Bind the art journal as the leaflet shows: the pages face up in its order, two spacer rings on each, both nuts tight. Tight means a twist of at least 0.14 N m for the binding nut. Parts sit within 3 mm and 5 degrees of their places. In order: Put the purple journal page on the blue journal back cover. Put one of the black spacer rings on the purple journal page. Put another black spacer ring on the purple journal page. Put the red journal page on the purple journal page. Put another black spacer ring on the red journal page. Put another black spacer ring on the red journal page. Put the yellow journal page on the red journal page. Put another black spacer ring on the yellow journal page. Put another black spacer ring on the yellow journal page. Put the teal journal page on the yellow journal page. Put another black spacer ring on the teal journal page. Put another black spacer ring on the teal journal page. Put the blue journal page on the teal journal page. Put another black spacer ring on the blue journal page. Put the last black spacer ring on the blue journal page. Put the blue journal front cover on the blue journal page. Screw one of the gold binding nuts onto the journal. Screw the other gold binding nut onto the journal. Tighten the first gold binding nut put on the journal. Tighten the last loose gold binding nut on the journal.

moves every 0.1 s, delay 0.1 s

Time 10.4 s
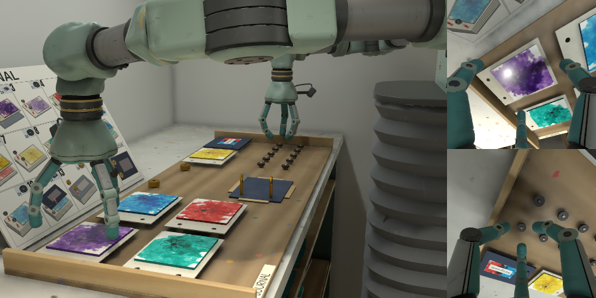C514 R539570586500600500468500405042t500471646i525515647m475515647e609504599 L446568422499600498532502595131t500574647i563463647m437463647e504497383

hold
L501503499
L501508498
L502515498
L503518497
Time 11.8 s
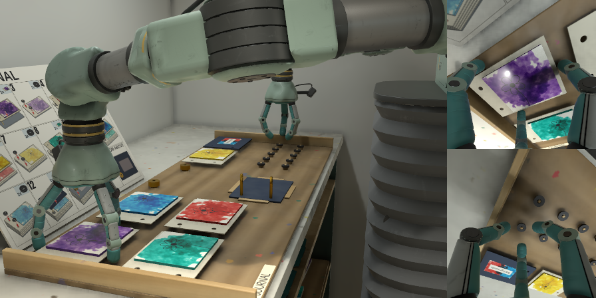C514 R539570586500600500468500405042t500471646i525515647m475515647e609504599 L447577421499600498532502595119t500566647i559466647m441466647e505502383

Lt500501501i498501501m501501501
Lt500501501i492504502m508504502
Lt500495501i486507502m515507502
Lt500491501i484509501m516509501
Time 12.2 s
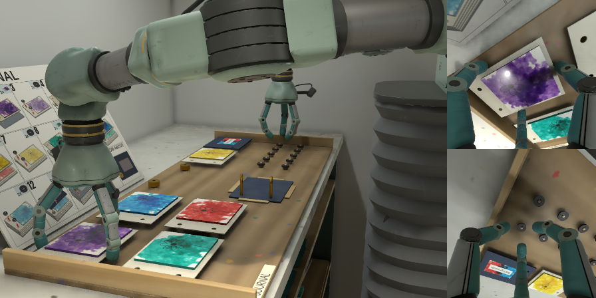C514 R539570586500600500468500405042t500471646i525515647m475515647e609504599 L447577421499600498532502595117t500566647i558468647m442468647e505502383

hold
Li484506501m515507501
Lm516504502
Li484504501
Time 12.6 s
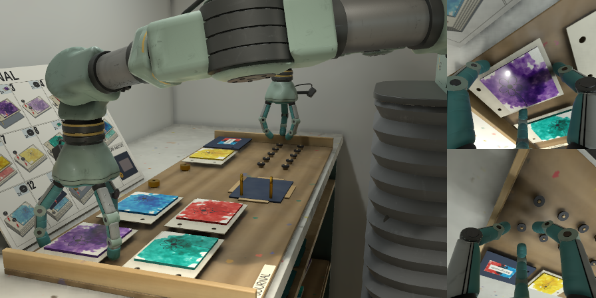C514 R539570586500600500468500405042t500471646i525515647m475515647e609504599 L447577421500600498532502595113t500563648i558470647m442470647e505502383

Lm517503501
L501495499t500496500i483503501
L501487499
L504474502
L510460507m518503501
R502498499 L521459518
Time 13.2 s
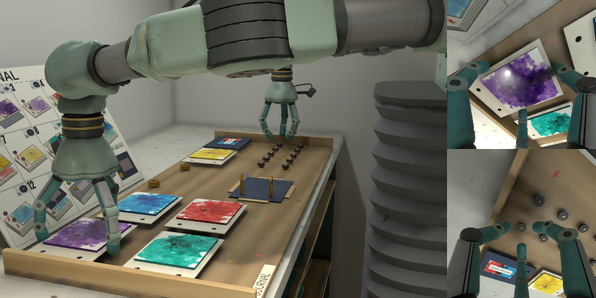C514 R539570586500600500468500405042t500471646i525515647m475515647e608504599 L447572421499600498532502595113t500562648i557469647m442470647e505497382

L534469531i483503501
L543484541m518503501e500496501
L547493545
L548497546i483503501
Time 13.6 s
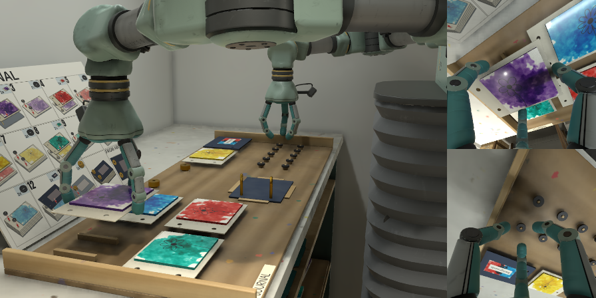C514 R540570585500600500468500405042t500471646i525515647m475515647e609504599 L459562433499600498532502595113t500562648i558469647m442469647e505493381

L549499546m518503501
L549499547t500498500i482502501
L549499547501500500500m518502501
L549499548
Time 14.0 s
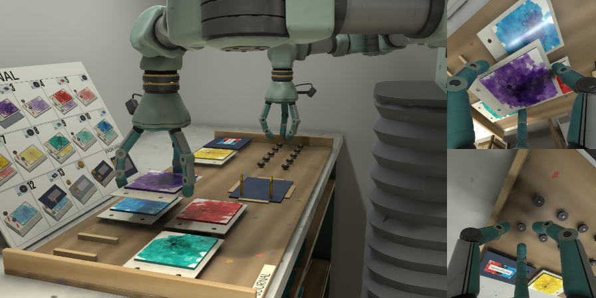C514 R540570585500600500468500405042t500471646i525515647m475515647e609504599 L476562450499600498532502595113t500562648i558469647m442469647e503494387

L549499547501500499500
L549498547501500499500
L549498546
L549498546t500499500m518502501
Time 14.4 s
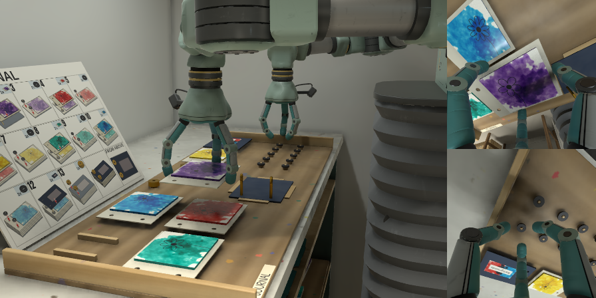C514 R540570586500600500468500405042t500471646i525515647m475515647e609504599 L494561467499600499532501595113t500561648i558468647m442468647e501496400

L548498546i482502501
L547499544501500499500e502512548
L545502542e504514547
L537507534e505514539
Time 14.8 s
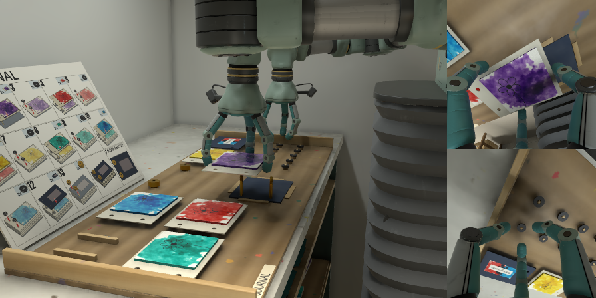C514 R540570586500600500468500405042t500471646i525515647m475515647e609504599 L511561484500600499532501595113t500562647i558468647m442468647e502499417

L526512523501500500500
L514510511t500500501m518501501
L506506503i481502501
hold
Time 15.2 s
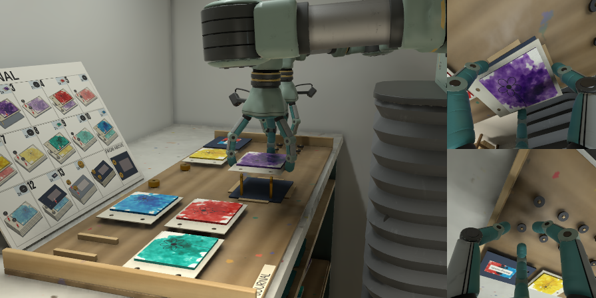C514 R540570586500600500468500405042t500471646i525515647m475515647e608504599 L520565493500600500532500595113t500562648i558468647m442468647e503502424

Lt500495500i485507501m515508501
hold
Lt500496500
R500503499 L501499500m516505501
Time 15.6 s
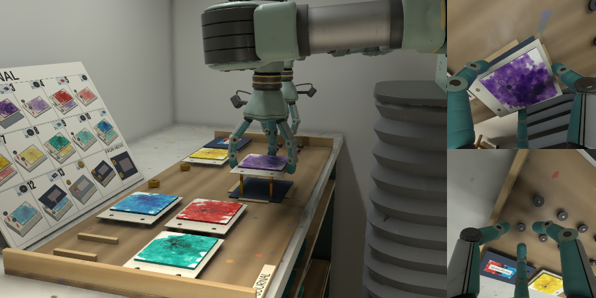C514 R540570586500600500468500405042t500471646i525515647m475515647e609504599 L520566492500600500532500595112t500561648i558469647m442470647e503502424

R500509499 L500500501
R500515499 L500501501i484505501m516504501
R500516499
R500513499
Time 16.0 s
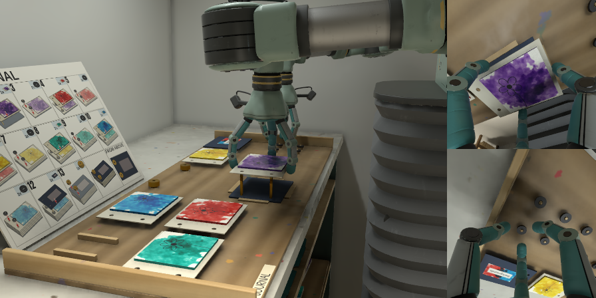C514 R539574586500600500468500405042t500471646i525515647m475515647e608506599 L520566493500600500532500595112t500562648i558470647m442469647e503503425

hold
Li484504501m516504501
hold
hold
hold
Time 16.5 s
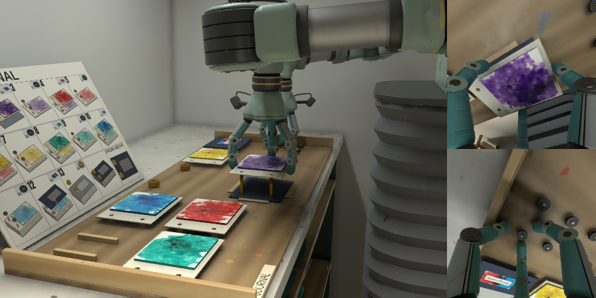C514 R539577586500600500468500405042t500471646i525515647m475515647e608507598 L520566493500600500532500595112t500561648i558469647m442469647e503503425

Lm516503501
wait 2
R500499498t500508500i493495500m508495500
Rt500511500i489493500m511493500 Li483503501
Rt500512500i489493500m511493500
Rt500501500i497498499m503498499
Rt500505499i493496497m507496497 Lm517504501
